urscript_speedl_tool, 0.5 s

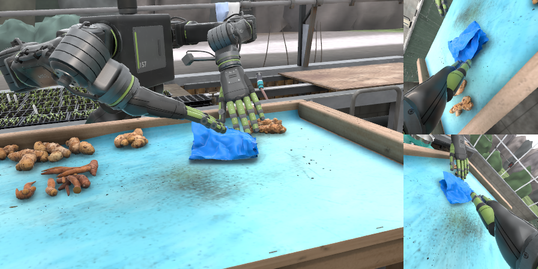R -67 221 584, 12 99 7, 85 -14 50, 29, tips 56 104 74, 27 141 99, 5 154 102, -18 143 99, -40 123 85. L 80 257 892, 18 96 20, -8 -19 98, 30, tips 54 -102 77, 26 -142 99, 4 -154 102, -17 -143 100, -39 -123 85. Camera 1181, -1 31 95, 100 5 0

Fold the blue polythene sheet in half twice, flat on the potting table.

speedl(in_tool([0.001, -0.001, 0.000, 0.00, 0.00, 0.00]), a=5) # right
rq_move(179) # right
set_thumb([0.000, 0.000, 0.000]) # right
set_index([0.000, 0.000, 0.000]) # right
set_middle([0.000, 0.000, 0.000]) # right
set_ring([0.000, 0.000, 0.000]) # right
set_little([0.000, 0.000, 0.000]) # right
speedl(in_tool([0.006, -0.007, 0.032, 0.00, 0.00, 0.00]), a=5) # left
rq_move(173) # left
set_thumb([0.000, 0.000, 0.000]) # left
set_index([0.000, 0.000, 0.000]) # left
set_middle([0.000, 0.000, 0.000]) # left
set_ring([0.000, 0.000, 0.000]) # left
set_little([0.000, 0.000, 0.000]) # left
